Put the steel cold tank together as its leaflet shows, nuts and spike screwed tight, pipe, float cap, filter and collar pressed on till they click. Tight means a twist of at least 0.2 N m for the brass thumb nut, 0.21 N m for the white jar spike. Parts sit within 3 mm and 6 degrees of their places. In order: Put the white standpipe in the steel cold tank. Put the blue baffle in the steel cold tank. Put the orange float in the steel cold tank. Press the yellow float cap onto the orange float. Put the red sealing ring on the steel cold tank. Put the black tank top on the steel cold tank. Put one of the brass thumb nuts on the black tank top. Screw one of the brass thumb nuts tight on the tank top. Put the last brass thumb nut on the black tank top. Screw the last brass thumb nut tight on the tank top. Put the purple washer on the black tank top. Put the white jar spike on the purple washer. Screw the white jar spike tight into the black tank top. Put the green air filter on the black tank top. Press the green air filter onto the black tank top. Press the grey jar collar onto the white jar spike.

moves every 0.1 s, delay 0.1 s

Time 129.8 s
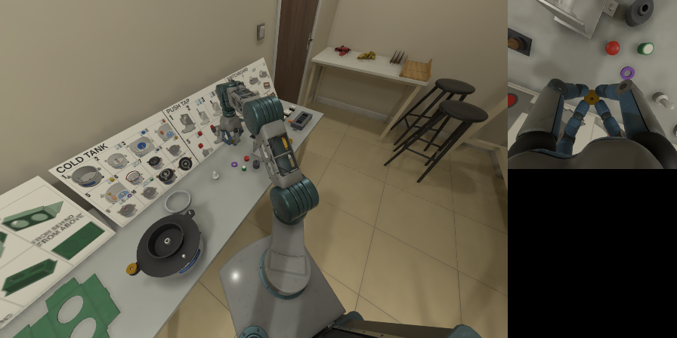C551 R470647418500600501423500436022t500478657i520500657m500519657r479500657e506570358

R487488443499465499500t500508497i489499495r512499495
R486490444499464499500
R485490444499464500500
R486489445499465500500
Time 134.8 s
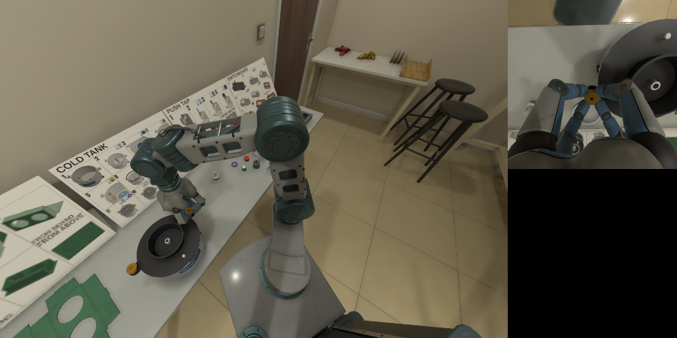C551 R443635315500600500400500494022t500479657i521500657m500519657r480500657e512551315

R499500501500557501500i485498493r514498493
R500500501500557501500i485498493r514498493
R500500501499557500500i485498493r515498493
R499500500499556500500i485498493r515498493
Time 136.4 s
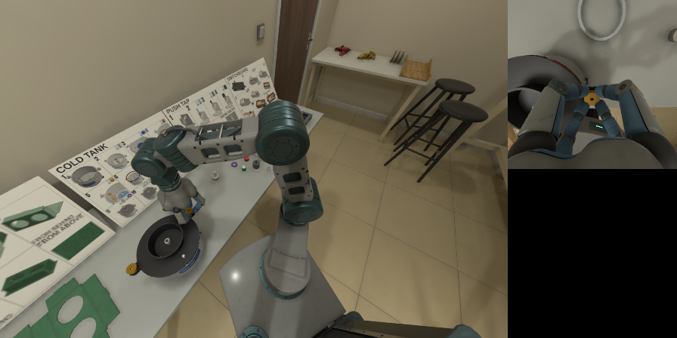C551 R443636315500600500599500515021t500479657i520500657m500520657r479500658e512552314

Ri486498494r516498492
Ri486498493r516498492
R498500500500498501500t500504498i493499497m500493497r508499496
R498500500500494501500t500499500i500500499m500499500r500500501
R498500500500481500500t500498500i502500500m500502500r498500500
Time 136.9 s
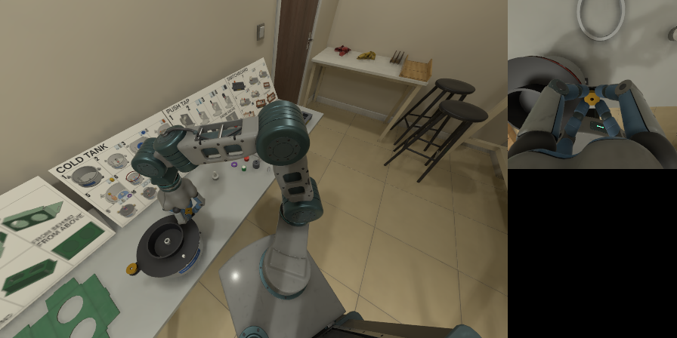C551 R443636315500600500599500515022t500479657i520500657m500520657r479500658e512552314

R498500500500463500500t500496500i504500500m500504500r496500500
R499500500500450500500t500497500
R501500500500446500500t500499500m500501499
R501500500500446500500
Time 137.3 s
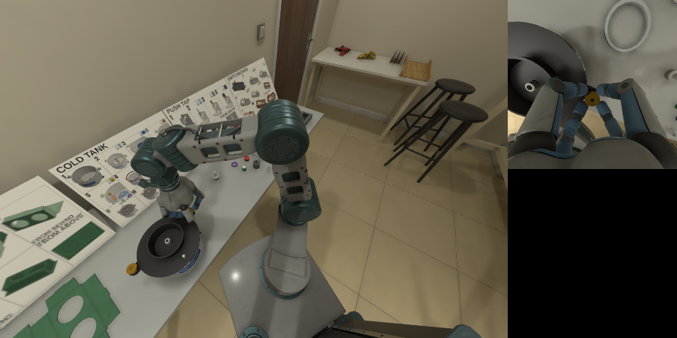C551 R442636315500600500576500565030t500476657i523500657m500524658r475500658e512552315

R500501500500446500500t500500501i501500500m500501500r499500500
R500500500500446500500t500499501i502500500
R500500500500446500500
R500500500500446500500t500499500m500501500
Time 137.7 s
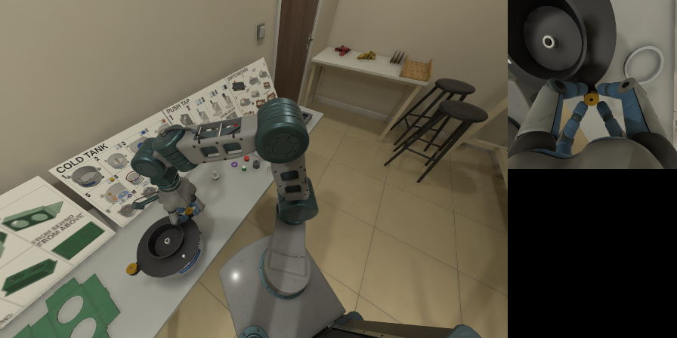C551 R443636315500600500508500600030t500475657i525500657m500525657r474500658e512551315

R500500500500446500500t500499500
R500500500500446500500
R500500501500446500500
R500500500500446500500
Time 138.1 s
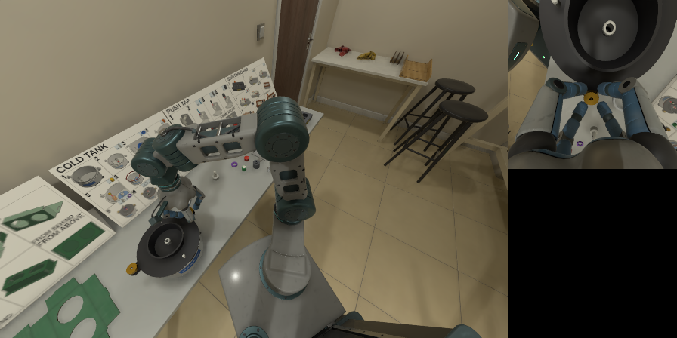C551 R443636315500600500443500582032t500474658i526500657m500526657r474500658e512551315

R500500500500446500500
R500500500500446500500
R500500500500446500500
R500500500500446500500
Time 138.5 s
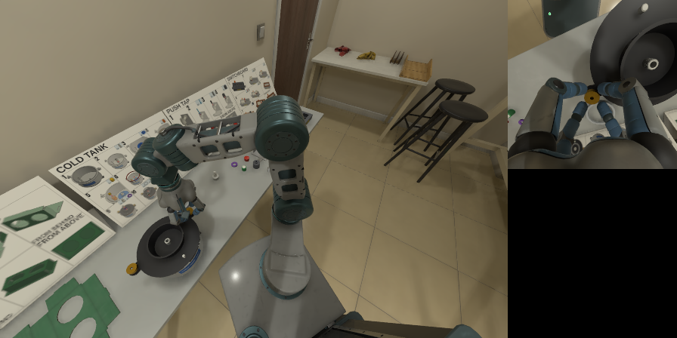C551 R443636315500600500402500519032t500474658i526500657m500526657r474500658e512551315

R500500500501446500500
R500500500501446500500e501503498
R500500499500447500500
R501500500500447500500
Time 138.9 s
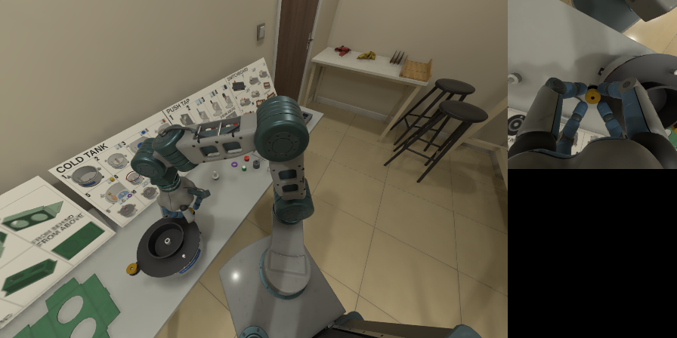C551 R443636315500600500423500436032t500474658i526500657m500526657r474500658e512551315

R500501500500446500500
R500501500500446500500
R500500500500446500500
R500500500500446500500
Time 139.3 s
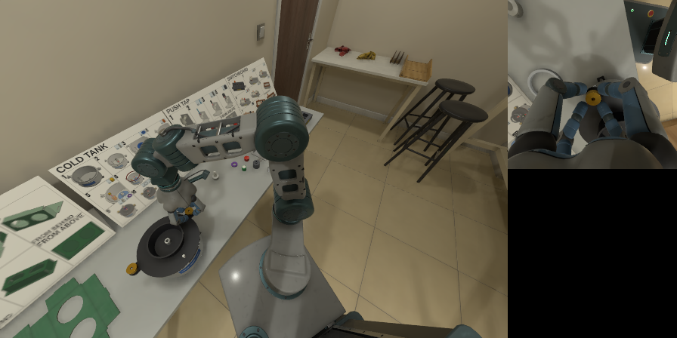C551 R443636315500600500490500401032t500474658i526500657m500526657r474500658e512551315

R500500500500446500500
R500500500500446501500
R500499500500446501500
R500500500501446500500
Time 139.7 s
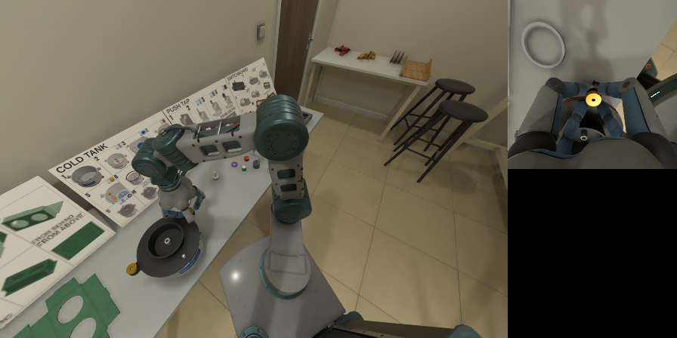C551 R443636315500600499563500422032t500474658i526500657m500526657r474500658e512550315

R500500500501446500500
R500500500500458500500
R500500500500479500500
R500500500
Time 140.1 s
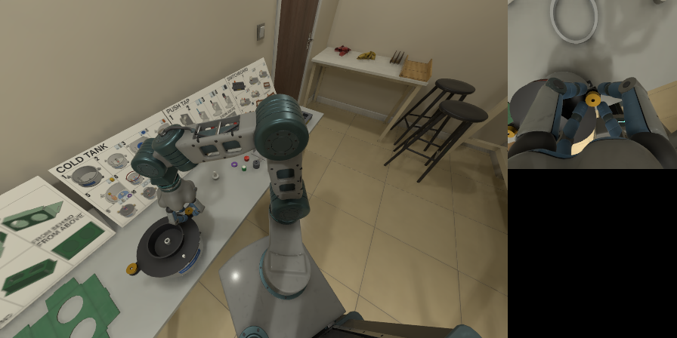C551 R443636315500600500597500477032t500474658i526500657m500526657r474500658e512550315

hold
hold
R500500500500502500500t500505500i496500500m500495500r506500500
R500500500500504500500
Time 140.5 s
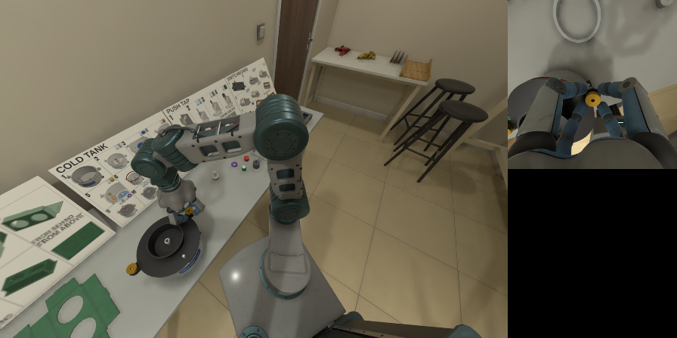C551 R443636315500600500598500478032t500474658i526500657m500526657r474500658e512550315

R500500500500507500500t500505500i496500500r506500500
R500500500500512500500t500505500i496500500m500501500r501500499
R500500500500529500500t500505500i496500500r501500499
R500500500500546500500t500501500i495500500
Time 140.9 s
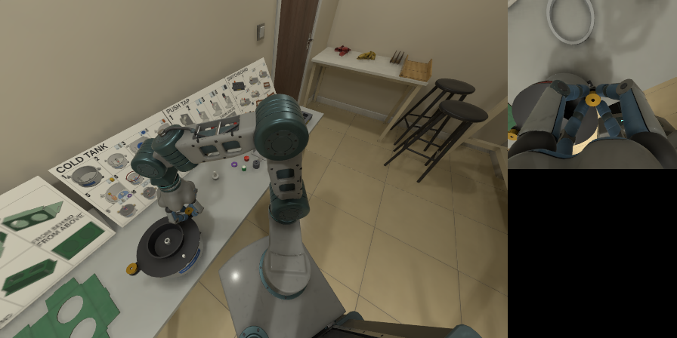C551 R443636315500600500593500464024t500480658i522500657m500524658r478500658e512550315

R501500500500555500500t500503498i495500498m500491497r508500497
R501500500500557500500t500507496i490500495m500485494r513500495
R500500500500558500500t500510494i485500491m500481491r517500492
R500500500500558500500t500510495m500483492e501503499
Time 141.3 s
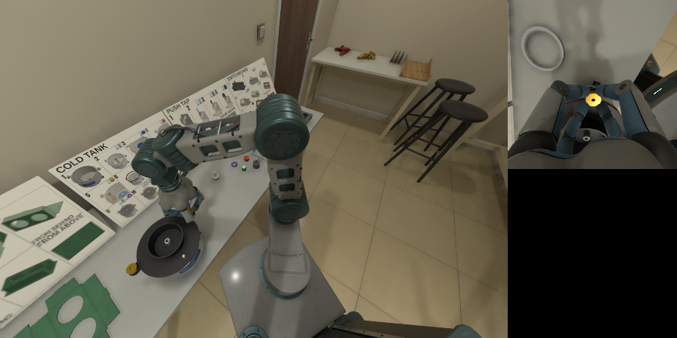C551 R443636315500600500541500409022t500481657i521500658m500523657r480500657e512550315

R500500499500558500500r515500493e501504499
R500499499500557500500m500484493r514500494e501502499
R499499499499557500500
R499499499500557501500
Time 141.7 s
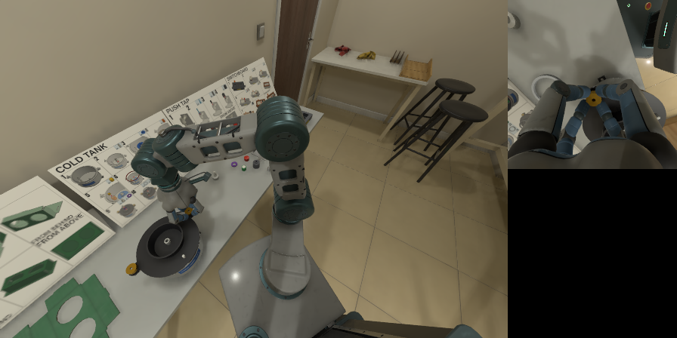C551 R443636315500600500460500408021t500482657i521500657m500522657r481500657e512551315

R499499499500558500500
R498499499500558500500
R498499499500557500500
R498499499500557501500
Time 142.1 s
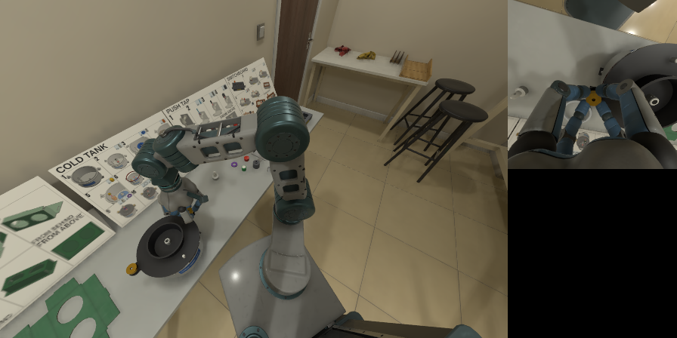C551 R443636315501600500405501468021t500482657i521500657m500522657r481500657e512551315

R497499500499557501500
R497499500499558501500
R497499500500558501500
R497499501500558501500
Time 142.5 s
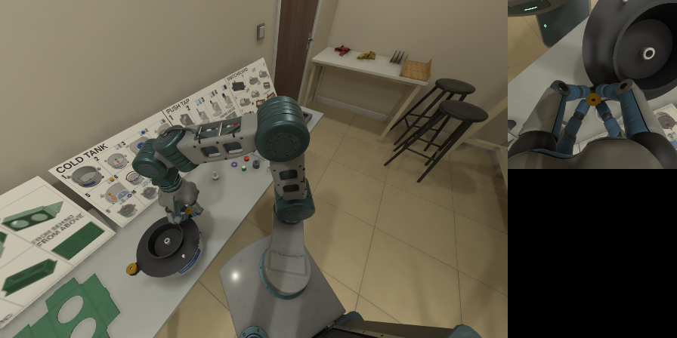C551 R443636315500600500408500539021t500482657i521500657m500522657r481500658e512551315

R497499501500558501500i484501493m501484493r514501493e500504498
R497499501500558501500i484501493m501484493r514501493
R497499502500558501500i485501493m501484493r514501493
R498499502500558501500i485501492m501484492r515501493
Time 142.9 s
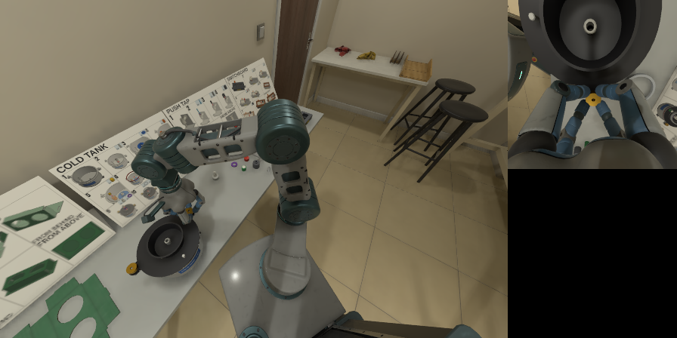C551 R443636315500600500477500597021t500482657i521500657m500522658r480500658e512552315

R498499503500558501500i485501492m501484492r515501492
R498499503500558501500i485501492m502484492r515501492
R498499503500558501500i485501492m502484492r515501492
R499499503500558501500i485501493m502484493r515501493
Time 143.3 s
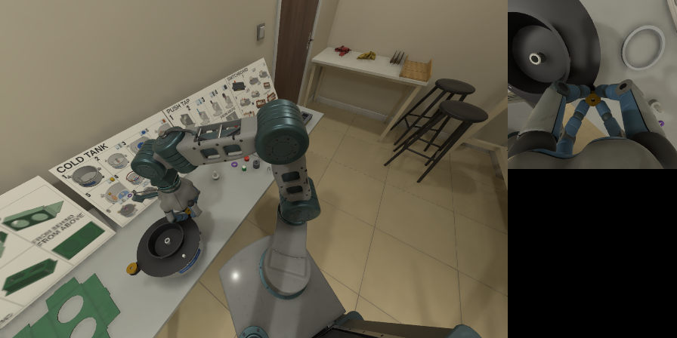C551 R443636315500600500556500583021t500482657i520500657m500522657r480500658e512552315

R499499503500558501500t500509496i486501493m502484493r516501493
R500499502500554500500i486501493m502484493r516501493
R500499502500535500500i486501493m502484492r516501493
R500499502500514500500i485501493m502483492r515501493
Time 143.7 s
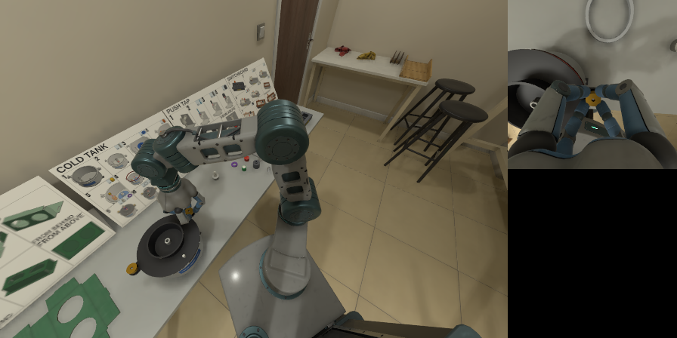C551 R443636315500600500598500520021t500482657i520500657m500522658r480500658e512552315

Ri485501493m502484492r515501493
Ri485501493m502484492r515501493
Ri485501493m502483492r515501493
R501499502500497500500t500504498i493501496m501491496r508501496
R501500502500494500500t500500499i500500499m500500501r501500500
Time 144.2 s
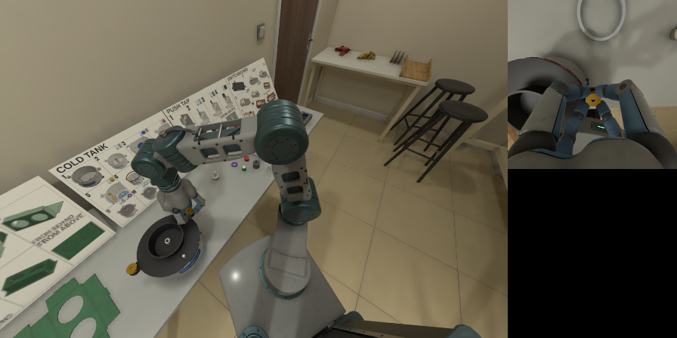C551 R443636315500600500599500514021t500482657i520500657m500522658r480500658e512552315

R501500502500482500500t500498500i502500500m500502500r498500500
R500500502501464500500t500496500i504500500m500504500r496500500
R500500501501450500500t500496500i505500500m500505499r496500499
R500500500500446500500i503500500m500503500e502502499
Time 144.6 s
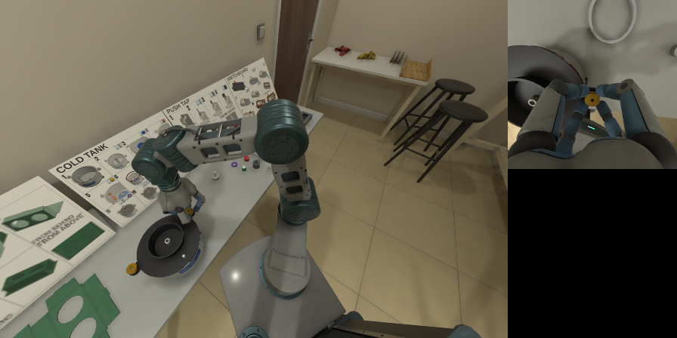C551 R443636315500600500592500540026t500479657i522500657m500524658r477500659e512552315

R500499500500445500500i501500500m500501500
R501499500500446500500t500498500r498500500
R500500500500446500500i501500500m500499500r499500500
R500501500500446500500
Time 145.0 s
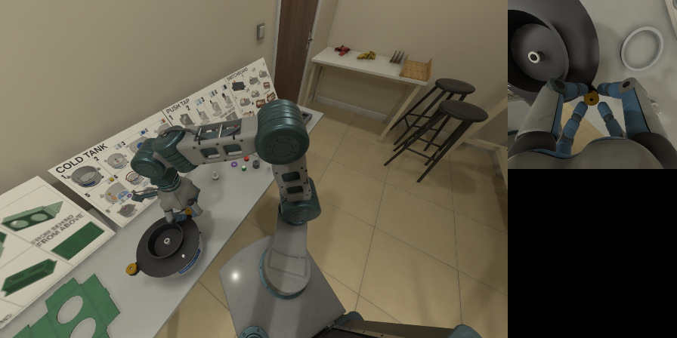C551 R443636315500600500537500593032t500476657i525500657m500527658r474500658e512552315

R500500500500446500500i501500501
R500499500500446500500
R500499501500446500500
R500499500500446500500
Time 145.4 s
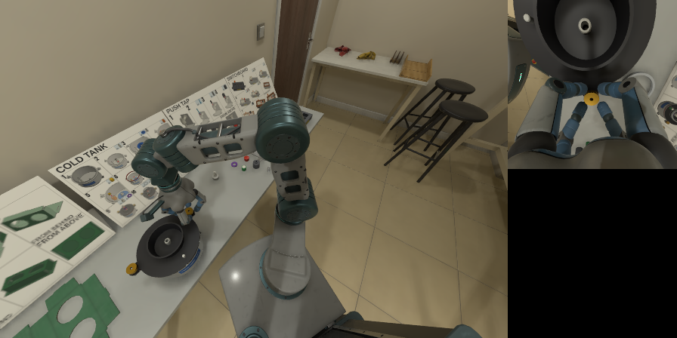C551 R443636315500600500460500592033t500475657i526500657m500526658r474500658e512551315

R500500500500446500500
R500500500500446500500
R500500500500446500500
R500500500501446500500
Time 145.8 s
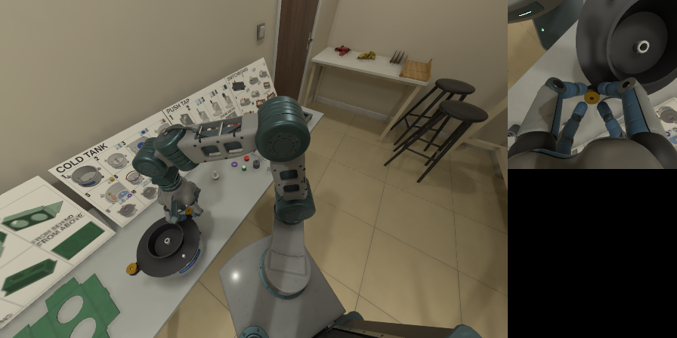C551 R443636315499600500407500537033t500475657i526500658m500526658r474500658e513551315

R500500500501446500500
R500499500500446499500
R499499500500446499500
R499500500500446500500
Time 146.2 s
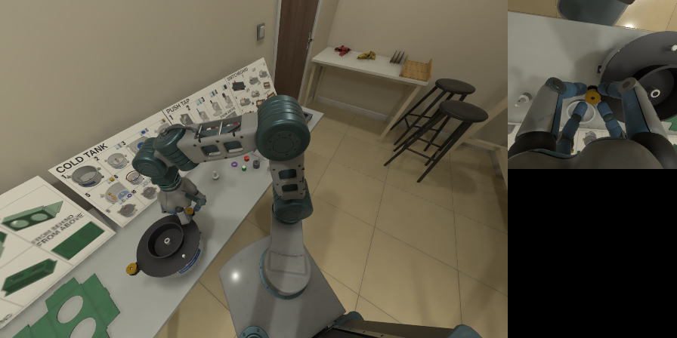C551 R443636315500600500408500461033t500475657i526500658m500526658r474500658e512550315

R500501499500446501500
R501501499501446500500
R500500500501446500500
R500500500500446500500
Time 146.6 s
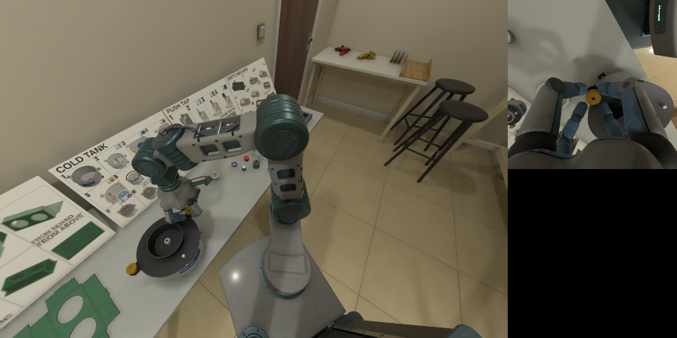C551 R442636315500600500462500407033t500475657i526500658m500526658r474500658e512550315

R500500500500446500500
R500500500500446500500
R500500500500446500500
R501500501500446500500
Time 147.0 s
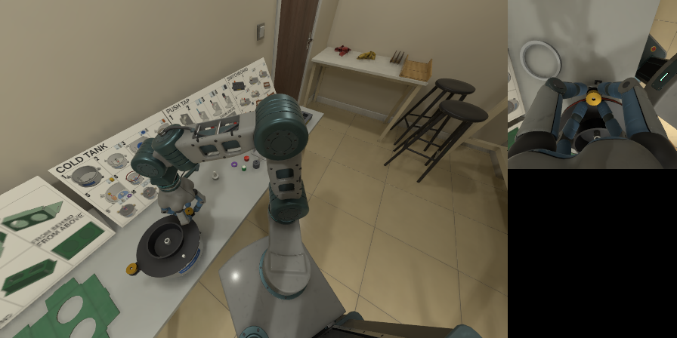C551 R442636315500600500538500408033t500475657i526500658m500526658r474500658e511550316

R501500500500446501500
R500500499500446501500
R500500500501458500500
R500500500501479500500
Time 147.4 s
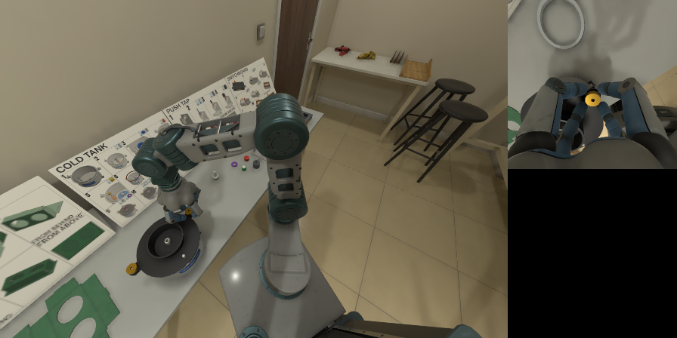C551 R443636315500600499592500462033t500475657i526500658m500526658r474500658e512550316

R500500500500494500500
hold
hold
R500500500500503500500t500504501i494500500m500494500r505500500
